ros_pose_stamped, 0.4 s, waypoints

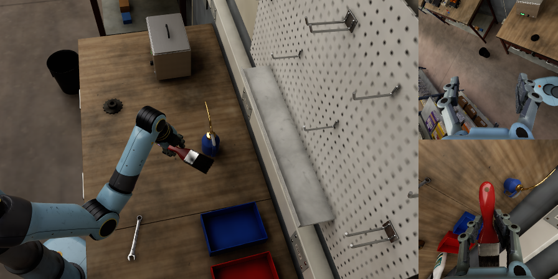R 539 -356 304, 28 -12 -95, 96 1 28, 26. L 256 496 815, 60 23 -77, -20 -89 -42, 104. Camera 53 -756 1344, 47 26 -84, 53 -84 4
right_pose: {position: {x: 0.5392, y: -0.3558, z: 0.3036}, orientation: {x: 0.702, y: 0.696, z: 0.055, w: 0.144}}
right_gripper: {position: 0.0256}
left_pose: {position: {x: 0.2559, y: 0.4957, z: 0.8153}, orientation: {x: -0.927, y: 0.161, z: -0.292, w: 0.175}}
left_gripper: {position: 0.1040}

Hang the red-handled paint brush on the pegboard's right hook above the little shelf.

right_pose: {position: {x: 0.5398, y: -0.3947, z: 0.3570}, orientation: {x: 0.537, y: 0.819, z: 0.002, w: 0.204}}
right_gripper: {position: 0.0007}
left_pose: {position: {x: 0.2558, y: 0.4959, z: 0.8153}, orientation: {x: -0.926, y: 0.161, z: -0.292, w: 0.175}}
